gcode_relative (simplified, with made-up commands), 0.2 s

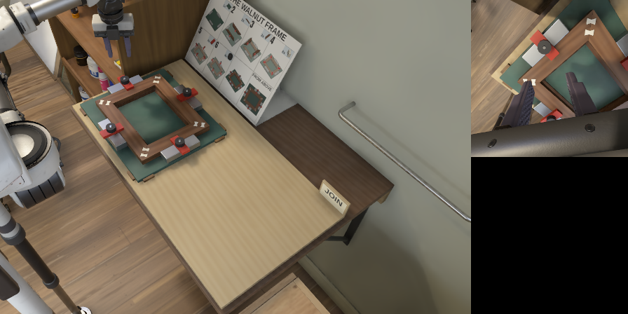R 610 387 199, 0 0 -100, 88 -47 0, 44. Base. Camera 260 -658 1028, 39 49 -78, 82 -58 5

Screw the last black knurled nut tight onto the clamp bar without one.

G91 G1 X-11.1 Y-38.3 Z14.7 A0.0 B0.0 C0.0 S66.8
